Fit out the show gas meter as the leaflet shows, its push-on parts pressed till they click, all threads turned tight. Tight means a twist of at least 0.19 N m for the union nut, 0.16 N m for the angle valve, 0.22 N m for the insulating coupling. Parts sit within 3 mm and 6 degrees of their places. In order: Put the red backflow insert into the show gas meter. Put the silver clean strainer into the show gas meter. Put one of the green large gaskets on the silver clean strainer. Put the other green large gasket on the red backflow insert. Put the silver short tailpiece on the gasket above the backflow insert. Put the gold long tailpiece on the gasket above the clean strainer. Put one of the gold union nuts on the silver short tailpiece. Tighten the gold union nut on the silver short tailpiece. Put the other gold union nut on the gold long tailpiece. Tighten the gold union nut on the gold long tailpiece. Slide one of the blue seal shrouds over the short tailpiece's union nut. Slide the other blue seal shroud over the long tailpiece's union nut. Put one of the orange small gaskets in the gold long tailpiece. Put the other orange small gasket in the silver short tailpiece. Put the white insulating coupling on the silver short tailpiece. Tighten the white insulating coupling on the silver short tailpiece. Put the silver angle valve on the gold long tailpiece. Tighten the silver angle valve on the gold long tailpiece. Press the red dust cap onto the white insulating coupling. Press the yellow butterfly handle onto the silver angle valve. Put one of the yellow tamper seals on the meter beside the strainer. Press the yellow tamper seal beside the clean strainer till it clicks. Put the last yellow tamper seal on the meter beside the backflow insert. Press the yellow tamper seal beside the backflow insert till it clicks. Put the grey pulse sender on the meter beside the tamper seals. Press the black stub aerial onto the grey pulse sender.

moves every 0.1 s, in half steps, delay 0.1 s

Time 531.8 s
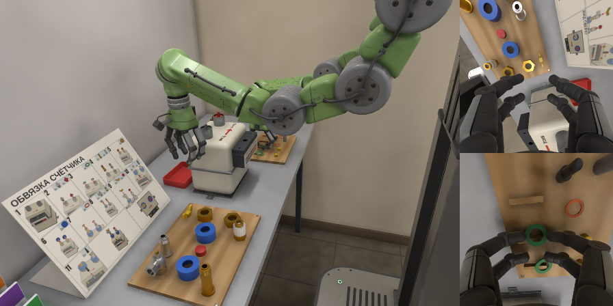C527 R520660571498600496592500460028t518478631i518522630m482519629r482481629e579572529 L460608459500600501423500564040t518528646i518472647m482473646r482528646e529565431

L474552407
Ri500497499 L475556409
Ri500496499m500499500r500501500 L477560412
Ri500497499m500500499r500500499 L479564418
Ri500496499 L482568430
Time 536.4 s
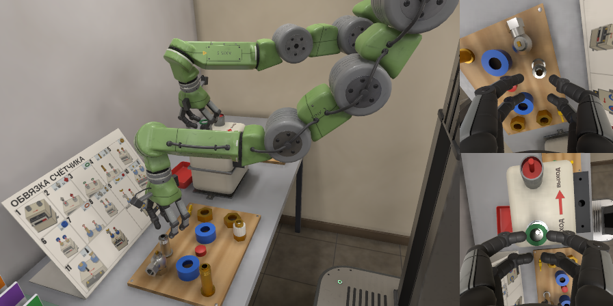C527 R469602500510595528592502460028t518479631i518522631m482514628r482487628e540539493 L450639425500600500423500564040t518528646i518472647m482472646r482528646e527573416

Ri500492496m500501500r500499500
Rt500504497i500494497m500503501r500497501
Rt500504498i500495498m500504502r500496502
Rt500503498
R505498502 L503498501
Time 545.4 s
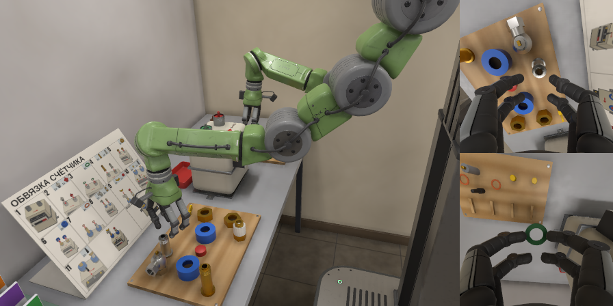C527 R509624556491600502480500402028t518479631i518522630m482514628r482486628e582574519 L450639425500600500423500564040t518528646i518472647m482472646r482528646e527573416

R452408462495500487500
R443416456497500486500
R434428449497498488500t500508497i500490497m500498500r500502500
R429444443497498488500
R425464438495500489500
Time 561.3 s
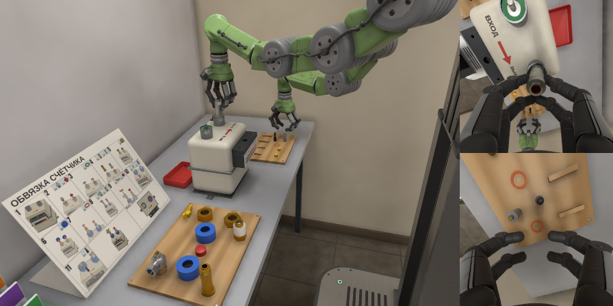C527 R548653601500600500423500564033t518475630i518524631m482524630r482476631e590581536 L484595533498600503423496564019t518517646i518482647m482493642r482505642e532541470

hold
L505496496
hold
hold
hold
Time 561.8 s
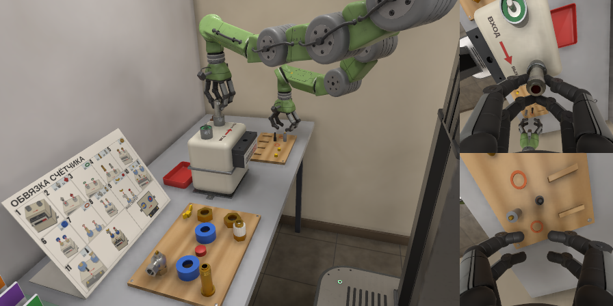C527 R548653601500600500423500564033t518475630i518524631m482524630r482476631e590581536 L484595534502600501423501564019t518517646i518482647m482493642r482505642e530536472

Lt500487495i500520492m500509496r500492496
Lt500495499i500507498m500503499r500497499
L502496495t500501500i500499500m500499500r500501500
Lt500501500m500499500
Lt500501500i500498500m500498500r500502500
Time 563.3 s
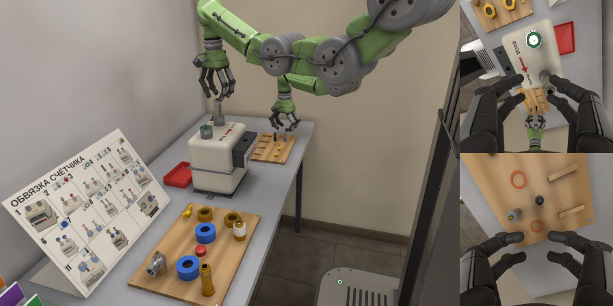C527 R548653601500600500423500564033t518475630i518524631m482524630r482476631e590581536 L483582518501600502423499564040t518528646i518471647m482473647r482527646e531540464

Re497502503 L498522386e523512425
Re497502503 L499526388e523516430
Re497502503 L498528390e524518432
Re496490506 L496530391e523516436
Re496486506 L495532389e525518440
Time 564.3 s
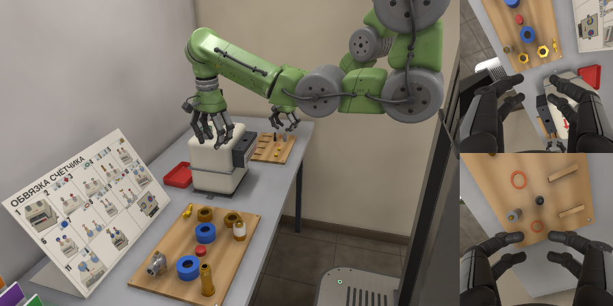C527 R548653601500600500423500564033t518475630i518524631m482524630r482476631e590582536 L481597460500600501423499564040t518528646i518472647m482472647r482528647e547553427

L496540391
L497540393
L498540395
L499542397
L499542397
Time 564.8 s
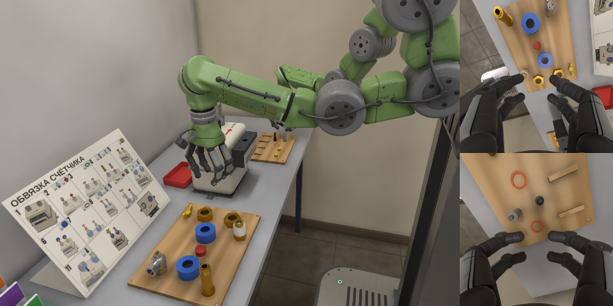C527 R548653601500600500423500564033t518475630i518524631m482524630r482476631e590582536 L480608431501600501423500564040t518528646i518472647m482472647r482528647e553559416

L499546399
L498548401
L498552401
L498556406
L500560420499500503500
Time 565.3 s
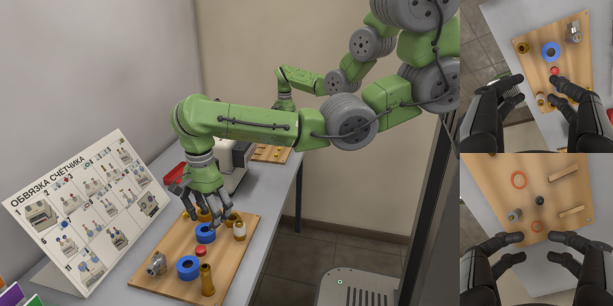C527 R548653601500600500423500564033t518475630i518524631m482524630r482476631e590582536 L479621404501600501423500564040t518528646i518472647m482472647r482528647e555564409

L500558437
L501550461
L499538483
L500522496
hold
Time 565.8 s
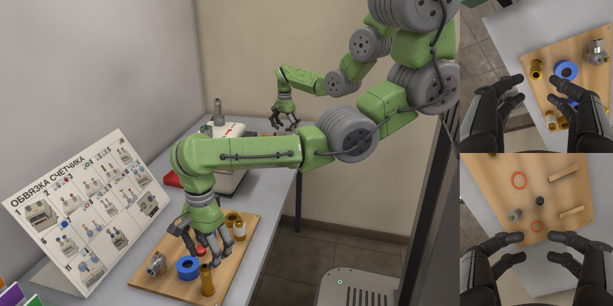C527 R548653601500600500423500564033t518475630i518524631m482524630r482476631e590582536 L479634393500600501423500564040t518528646i518472647m482472647r482528647e555569405

hold
hold
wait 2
L500500500
hold
hold
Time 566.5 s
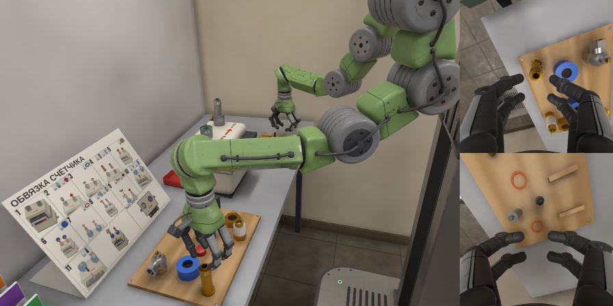C527 R548653601500600500423500564033t518475630i518524631m482524630r482476631e590582536 L479635393500600500423500564040t518528646i518472647m482472647r482528647e555570405

hold
L504526498
L506552498
L506554498
L502542499
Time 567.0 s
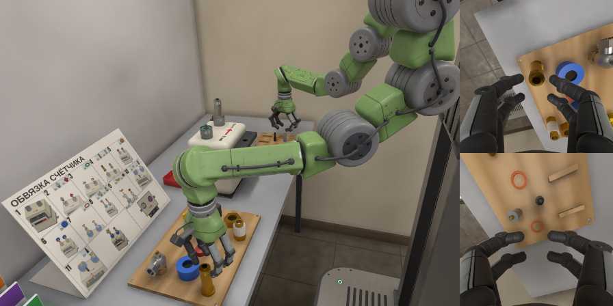C527 R548653601500600500423500564033t518475630i518524631m482524630r482476631e590582536 L479642393500600501423500564040t518528646i518472647m482472647r482528647e555572405

L502530499
L502522499t500498501i500503500m500503500r500497500
L502516499t500493501i500509500m500509500r500492500
L502512499t500489500i500512500m500512500r500488500
Lt500487500i500512500m500512500r500488500
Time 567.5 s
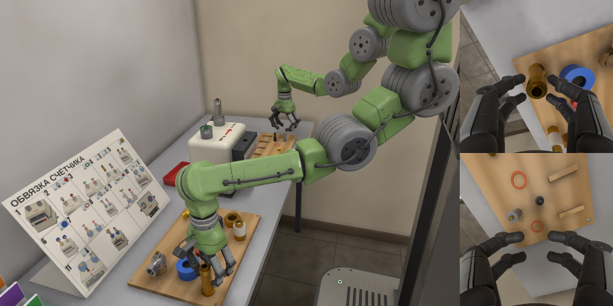C527 R548653601500600500423500564033t518475630i518524631m482524630r482476631e590582536 L479649393500600500423500564032t518524647i518476647m482477647r482523647e554574405

Lt500496499i500505499m500505499r500495499
Lt500493497i500512495m500510496r500490496
Lt500486493i500521490m500517491r500483492
Lt500483492i500524488m500520490r500481490
Lt500481492i500525489m500515493r500485493
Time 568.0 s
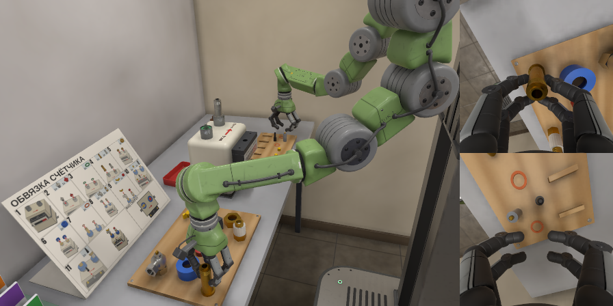C527 R548653601500600500423500564033t518475630i518524631m482524630r482476631e590582536 L479650393500600500423500564020t518518646i518482646m482494642r482506642e554574405

hold
Lt500482493
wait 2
L503478501
L502458506
L499438524
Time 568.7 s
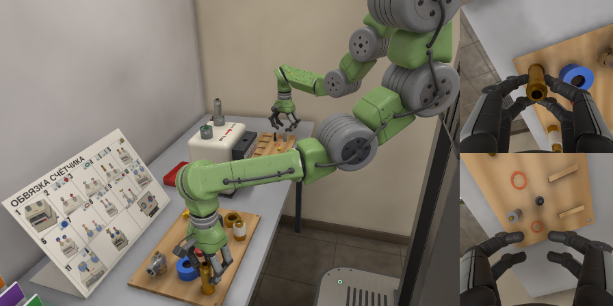C527 R548653601500600500423500564033t518475630i518524631m482524630r482476631e590582536 L479647393500600500423500564019t518517646i518482646m482495642r482506642e555574405

L499426544
L498424564
L498428574
L497434581
L496438586
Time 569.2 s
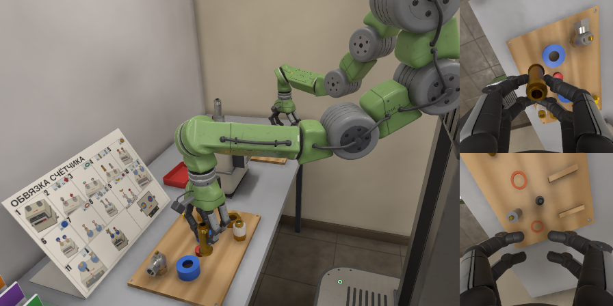C527 R548653601500600500423500564033t518475630i518524631m482524630r482476631e590582536 L479628408499600500423499564019t518517646i518482646m482495642r482506642e556569409

L497440588
L497442588
L496444590
L496446590
L499450591
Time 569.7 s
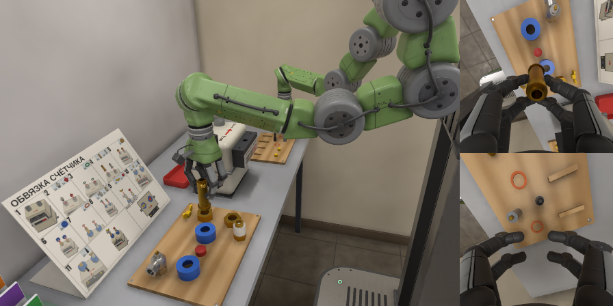C527 R548653601500600500423500564033t518475630i518524631m482524630r482476631e590582536 L477613432500600500423500564019t518517646i518482646m482495642r482506642e553564415

L499452591
L497450592
L497452592
L497454592
L499454591
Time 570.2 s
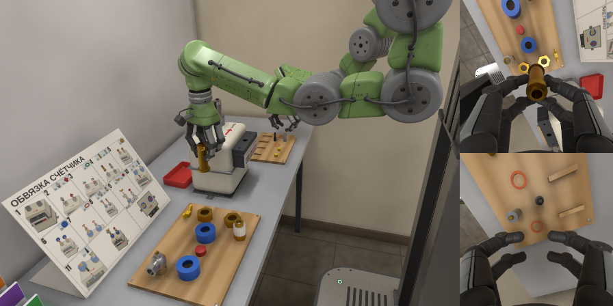C527 R548653601500600500423500564033t518475630i518524631m482524630r482476631e590582536 L476601458500600500423500564019t518517646i518482646m482495642r482506642e545557425

L498456594
L498458594
L498460594
L498460594
L498464596
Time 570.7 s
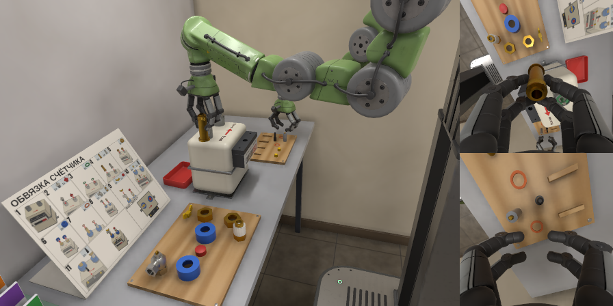C527 R548653601500600500423500564033t518475630i518524631m482524630r482476631e590582536 L475590484500600500423501564019t518517646i518482646m482495642r482506642e537548439

L498468594
L497478581
L498488564
L500506537
L499518513
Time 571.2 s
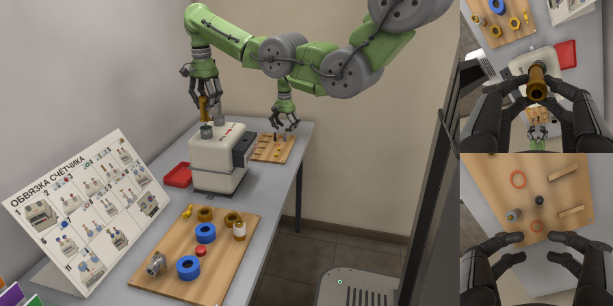C527 R548653601500600500423500564033t518475630i518524631m482524630r482476631e590582536 L474585507500600500423501564019t518517646i518482646m482495642r482506642e530539454

L500514500
hold
hold
hold
L501498497
hold
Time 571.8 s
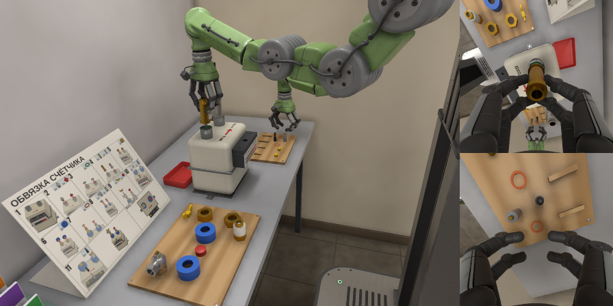C527 R548653601500600500423500564033t518475630i518524631m482524630r482476631e590582536 L474588508500600500423500564019t518517646i518482646m482495642r482506642e530541456

L502498495
L501498493503500501500
L503502492508500503500
L506508493510500509500
L508512492512500513500
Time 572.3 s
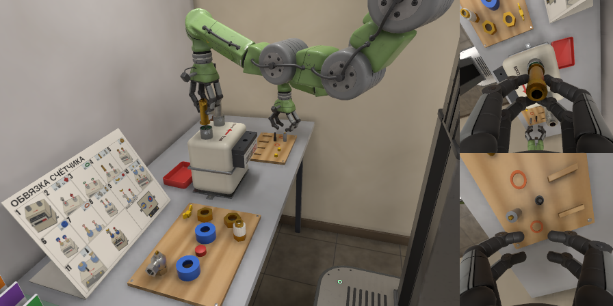C527 R548653601500600500423500564033t518475630i518524631m482524630r482476631e590582536 L474589508498600504423496564019t518517646i518482646m482495642r482506642e530543454

L508512492512500514500
L508510492509500511500
L505506496
L503504497
L503504497
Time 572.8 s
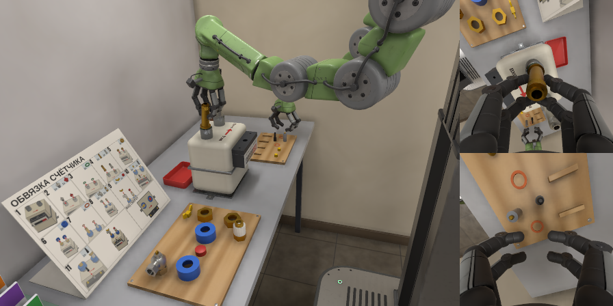C527 R549653601500600500423500564033t518475630i518524631m482524630r482476631e590582536 L475592507489599511424484563019t518517646i518482646m482495642r482506642e536552449

L501502497497500497500
L499500498492500492500
L496500502490500487500
L493500503488500486500
L494500502491500489500
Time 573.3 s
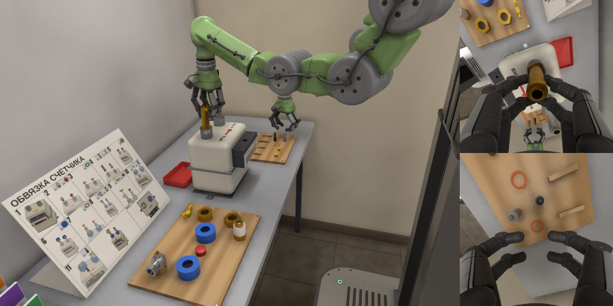C527 R548653601500600500423500564033t518475630i518524631m482524630r482476631e590582536 L475593507496600505424494564019t518517646i518482646m482495642r482506642e533549452

hold
hold
hold
Lt500491497i500513496m500506498r500494498
Lt500499500i500501500m500501500r500499500
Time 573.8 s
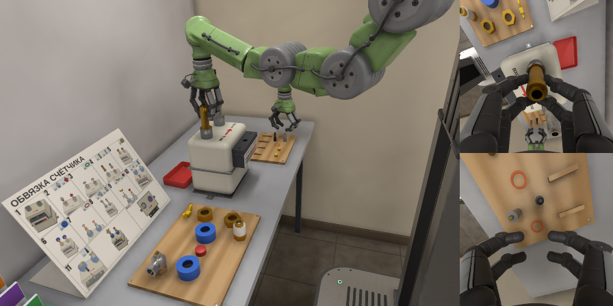C527 R548653601500600500423500564033t518475630i518524631m482524630r482476631e590582536 L474593508500600502423498564019t518517646i518482646m482495642r482506642e530545454

L501498497t500501500i500499500m500499500r500501500
Lt500501500i500499500m500499500r500501500
Lt500502499i500499499m500498499r500502499
L503494497t500499499i500501499m500501499r500499499
L503476497t500504500i500496500m500494501r500506501
L503456497t500510500i500490500m500483503r500516503
L502436495t500515501i500486501m500477504r500522504
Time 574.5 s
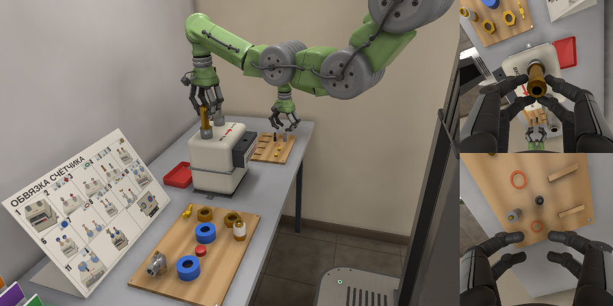C527 R548653601500600500423500564033t518475630i518524631m482524630r482476631e590582536 L474590508500600503423498564027t518521646i518478646m482491643r482510643e530544454

Re495498504 L506428493t500510500i500490500m500481503r500519503e497448503
L517438484t500504500i500495500m500488502
L533458469499498498500i500499500
L540486451499492498500r500503500
Re497500503 L540512434497486499500e539516454
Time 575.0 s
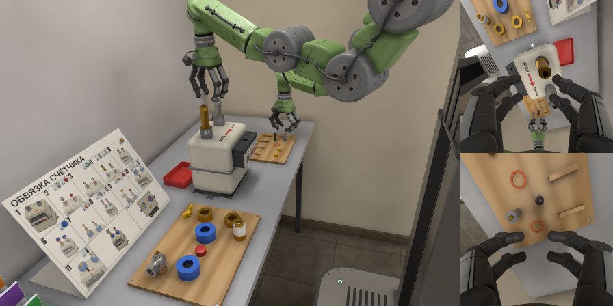C527 R548653601500600500423500564033t518475630i518524631m482524630r482476631e590582536 L479575503500600503423498563050t518533647i518467647m482468647r482531646e532535452

L535540423497480499500m500499500e543532446
L531562418497478499500
L525576418497476497500
L519584421497476497500
L517588426499476498500
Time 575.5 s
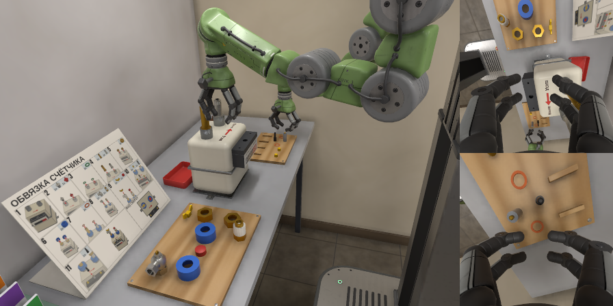C527 R549653601500600500423500564033t518475630i518524631m482524630r482476631e590583536 L487589483499600502412499547050t518533647i518467647m482467647r482533646e544546437

L514590429499476498500
L513590432497476499500
L512592435497478499500
L511594437498478501500
L508594440498476501500
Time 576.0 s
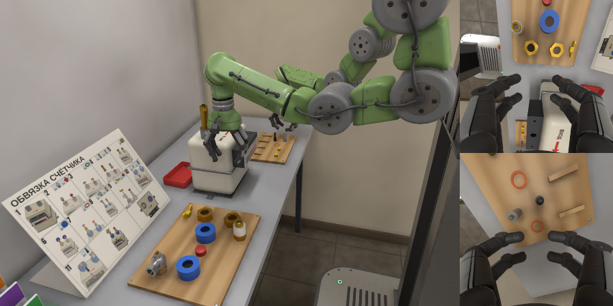C527 R548653601500600500423500564033t518475630i518524631m482524630r482476631e590583536 L490614465500600501404500527050t518533647i518467647m482467647r482533646e554563425

L508596445498476501500
L507598449500478500500
L507594458500484500500
L504584468498488501500
L501564482
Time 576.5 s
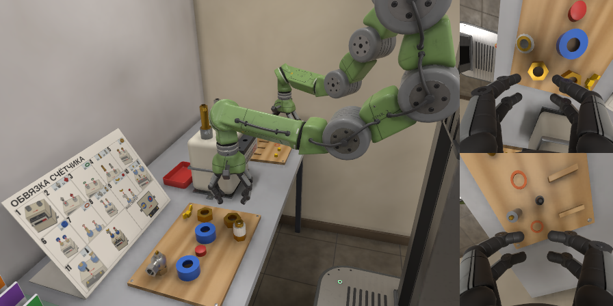C527 R548653601500600500423500564033t518475630i518524631m482524630r482476631e590583536 L492640452501600500400501508050t518533647i518467647m482467647r482533646e560575419

L501546491501498502500
L500522496
hold
hold
hold
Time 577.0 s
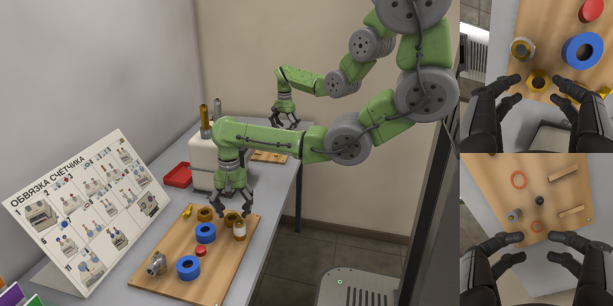C527 R548653601500600500423500564033t518475630i518524631m482524630r482476631e590583536 L491649451500600500400500506050t518533647i518467647m482467647r482533646e561579418

L497506499
L494514500500498500500
L496524500500496500500
L497528499
L501528497
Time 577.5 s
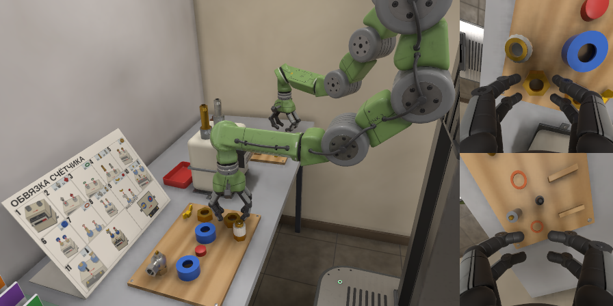C527 R548653601500600500423500564033t518475630i518524631m482524630r482476631e590583536 L491653451501600499400501504050t518533647i518467647m482467647r482533646e560579418

L501520497t500497500i500503500m500503500r500497500
L502514499t500491500i500509500m500509500r500492500
L502510499t500488500i500512500m500512500r500488500
Lt500489500i500511500m500511500r500489500
Lt500494498i500509497m500509497r500491498
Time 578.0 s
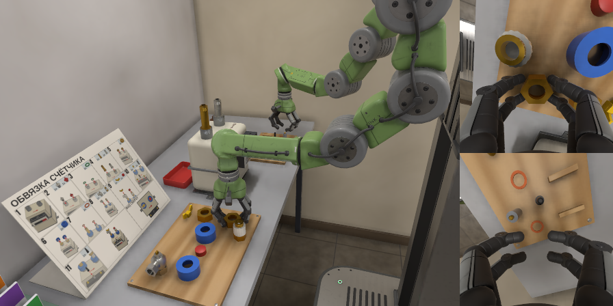C527 R548653601500600500423500564033t518475630i518524631m482524630r482476631e590583536 L491657451500600500400500504032t518524647i518476647m482476647r482525647e559581419

Lt500487494i500520492m500520492r500481493
L501500497t500478490i500532485m500532485r500470486
Lt500477490i500532485m500533484r500468484
hold
hold
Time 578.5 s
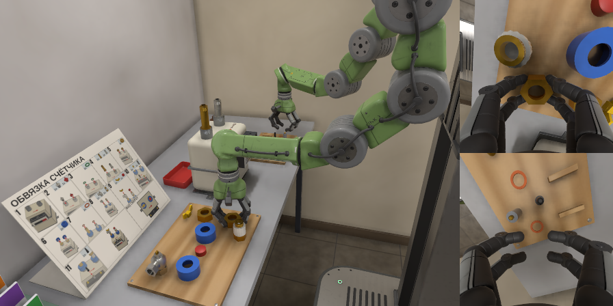C527 R548653601500600500423500564033t518475630i518524631m482524630r482476631e590583536 L490658451500600500400500504027t519521646i518479646m482479646r482522646e559581419

L502476499
L502452499500498500500
L500428506500484500500
L502408514500466500500
L503398523500446500500
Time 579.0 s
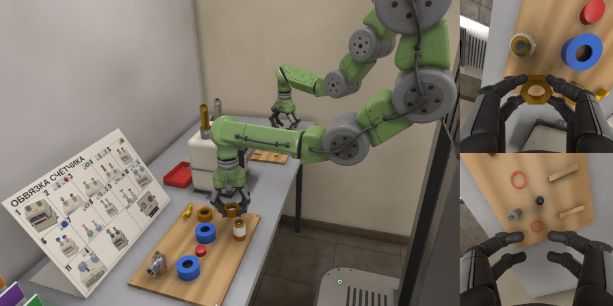C527 R548653601500600500423500564033t518475630i518524631m482524630r482476631e590583536 L491646452500600500400500496027t519521646i518479646m482479646r482522645e560579418

L503396533500432500500
L501398545499426498500
L500402552499424498500
L501406560501424497500
L503408566502424499500
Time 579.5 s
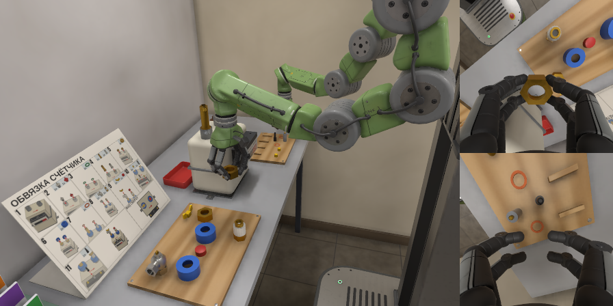C527 R548653601500600500423500564033t518475630i518524631m482524630r482476631e590583536 L491619463499600499422499437027t519521645i518479646m482479646r482522645e557572423

L503414570499426498500
Re498498501 L501418575499426498500e464444549
Re498496501 L500422580502426499500e467432550
Re498498501 L499426582502426499500e470428553
L498432585502426499500e469430556
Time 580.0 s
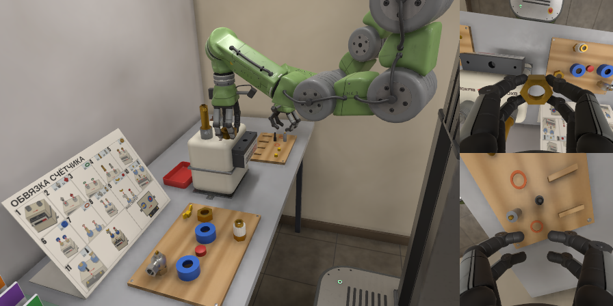C527 R548653601500600500423500564033t518475630i518524631m482524630r482476631e590583536 L491597484500600499482499402027t519521646i518479646m482479646r482522645e548559435

Re499494503 L497436588501426502500e471432560
L494442591501426502500e469444567
L493450594503424501500e464450571
Re500502500 L487456599503424501500e462454576
Re501498502 L482468598503430501500e461462579
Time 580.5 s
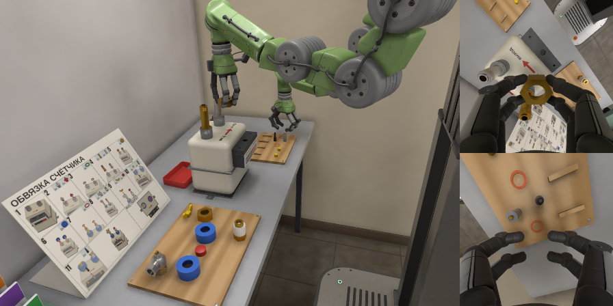C527 R548653601500600500423500564033t518475630i518524631m482524630r482476631e590583536 L489582510501600499550499414027t519521646i518479646m482479646r482522645e539542453

Re501498502 L476488588503446501500e464470569
L471506572503466503500
L472522546505484502500
L474534526
L484542509
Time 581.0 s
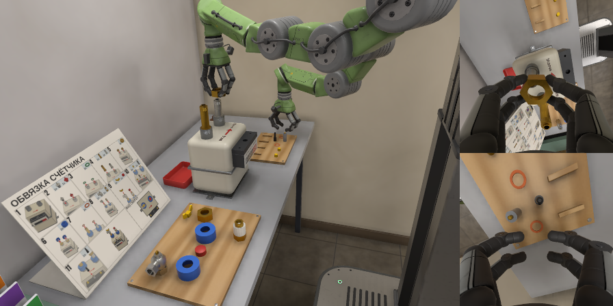C527 R548653601500600500423500564033t518475630i518524631m482524630r482476631e590583536 L482583530501600499578498437026t519521645i518479646m482479646r482522645e530532470

L493538499
L500524494
L502508495
hold
hold
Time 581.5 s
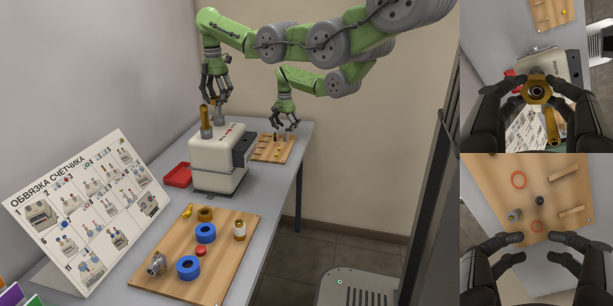C527 R548653601500600500423500564033t518475630i518524631m482524630r482476631e590583536 L481589531500600500577500437026t519521646i518479646m482479646r482522645e529534470

hold
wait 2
L501496493
hold
L504498494
hold
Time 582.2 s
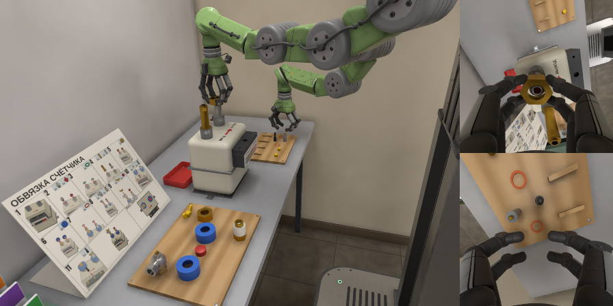C527 R548653601500600500423500564033t518475630i518524631m482524630r482476631e590583536 L480589530500600500577500437026t519521645i518479646m482479646r482522645e529535470

hold
Li501531485m501531485r501469485
L505498496
L505500496499500498500
L505500496
L503500497i501531485m501531485r501469485
L502504495i501531485m501531485r501469485
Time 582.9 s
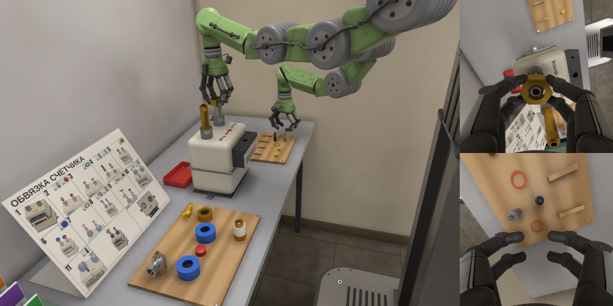C527 R548653601500600500423500564033t518475630i518524631m482524630r482476631e590583536 L481590530501600500577499437026t519521645i518479646m482479646r482522645e529535470

L502506495i501531485m501531485r501469485
L502506495i501531485m501531485r501469485
L503506497i501531485m501531485r501469485
L503508497i501531485m501531485r501469485
L503510497i501531485m501531485r501469485
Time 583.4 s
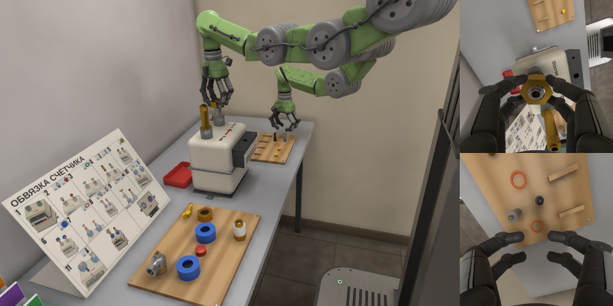C527 R548653601500600500423500564033t518475630i518524631m482524630r482476631e590583536 L481592530501600500577499437026t519521646i518479645m482479646r482522645e529536470

L502510495i501531485m501531485r501469485
L502508495i501531485m501531485r501469485
L502508495i501531485m501531485r501469485
L503508497i502531485m502531485r502469485
L503510497i502531485m502531485r502469485
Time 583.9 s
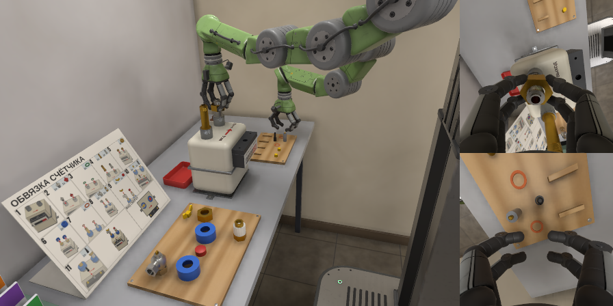C527 R548653601500600500423500564033t518475630i518524631m482524630r482476631e590583536 L481595530501600500577499437026t519521646i518479645m482479646r482522645e529537470

L503508497i502531485m502531485r502469485
L503508497i502531485m502531485r502469485
L503508497i502531485m502531485r502469485
L502510495i502531485m502531485r502469485
L502510495i502531485m502531485r502469485
